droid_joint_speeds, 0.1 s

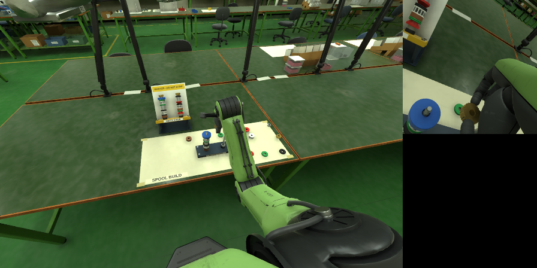R joints 28 12 113 -106 18, 556 -244 178, 0 0 -100, 94 -34 0, 13, tips 17 27 107, 17 65 108, 6 45 63, -10 43 56. Torso joints 649. Base. Head -18 48. Camera 125 -25 663, 64 -21 -74, -31 -95 0

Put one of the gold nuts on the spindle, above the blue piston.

[0.02, -0.15, -0.05, 0.07, -0.25, 1.00, 0.000, 0.000, 0.000, 0.000, 0.000, 0.000, 0.000, 0.000, 0.000, 0.000, 0.000, 0.000, 0.000, 0.000, 0.000, 0.00, 0.00, 0.00]
